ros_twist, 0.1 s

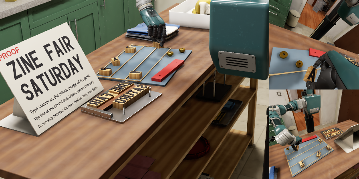R 498 -346 73, 0 0 -100, -88 48 0, 23, tips 15 21 125, 15 73 126, 6 45 63, -10 43 56, -22 42 51. Base. Camera -291 1236 664, 45 -79 -41, -88 -48 -5

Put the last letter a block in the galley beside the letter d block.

twist: {linear: {x: -0.027, y: 0.135, z: -0.008}, angular: {x: -0.01, y: 0.00, z: -0.70}}
gripper: {position: 0.008}
thumb: {thumb_x: 0.000, thumb_y: 0.000, thumb_z: 0.000}
index: {index_x: 0.000, index_y: 0.000, index_z: 0.000}
middle: {middle_x: 0.000, middle_y: 0.000, middle_z: 0.000}
ring: {ring_x: 0.000, ring_y: 0.000, ring_z: 0.000}
little: {little_x: 0.000, little_y: 0.000, little_z: 0.000}
cmd_vel: {linear: {x: 0.000, y: 0.000}, angular: {z: 0.00}}
